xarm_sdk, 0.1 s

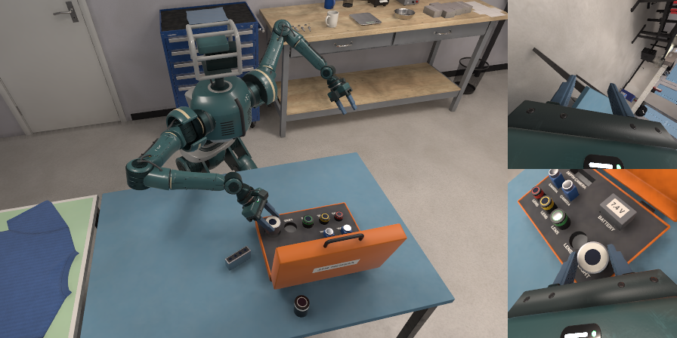R 535 -228 897, 60 30 -74, 44 -90 0, 55. L 357 523 918, 70 0 -71, 71 -1 70, 60. Base. Camera 1025 -789 1857, -52 51 -69, 71 70 -3
right.set_servo_cartesian([534.7, -227.8, 897.0, 179.9, -41.9, 26.4])
right.set_gripper_position(423)
left.set_servo_cartesian([356.6, 523.3, 917.8, 135.2, -0.1, 89.6])
left.set_gripper_position(461)
base.move(0.0, 0.0, 0.0)

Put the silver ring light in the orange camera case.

right.set_servo_cartesian([535.4, -228.9, 893.0, 179.9, -41.8, 26.4])
right.set_gripper_position(362)
left.set_servo_cartesian([356.5, 523.4, 918.0, 135.1, -0.1, 89.6])
base.move(0.3, 0.1, 0.0)
